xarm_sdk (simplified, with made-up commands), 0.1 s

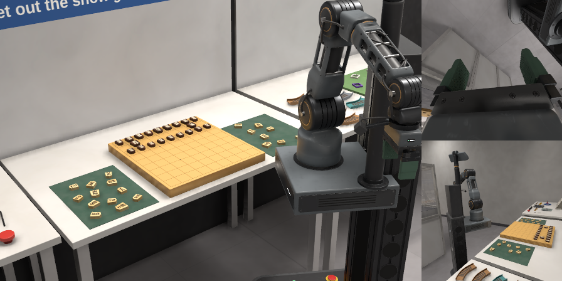R -24 393 316, 0 0 -100, 0 -100 0, 94. Base. Camera 519 1542 968, -7 -90 -44, -100 9 -3
arm.set_servo_cartesian([-24.4, 393.5, 316.0, 180.0, -0.1, -0.2])
arm.set_gripper_position(850)
base.move(0.0, 0.0, 0.0)

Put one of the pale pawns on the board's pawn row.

arm.set_servo_cartesian([15.5, 367.1, 306.8, 179.9, -0.1, -1.7])
arm.set_gripper_position(488)
